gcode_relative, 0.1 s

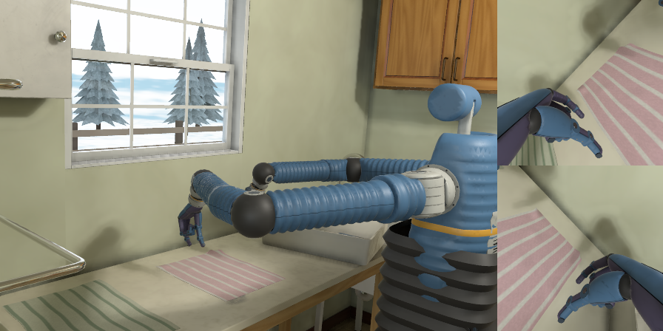R 702 213 151, -24 0 -97, 97 0 -24, 35, tips 16 6 144, 15 77 142, 6 34 79, -9 31 71. L 701 493 153, -24 0 -97, -97 0 24, 36, tips 15 -5 144, 15 -77 142, 6 -35 80, -9 -32 71. Camera -521 1585 703, 66 -73 -16, -73 -68 5

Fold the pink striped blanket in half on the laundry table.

T1 G91 G1 X0.5 Y1.0 Z-10.0 A-0.2 B-1.5 C0.0 S34.9
T2 G91 G1 X1.8 Y-0.1 Z-9.5 A-0.1 B-1.0 C0.0 S35.6
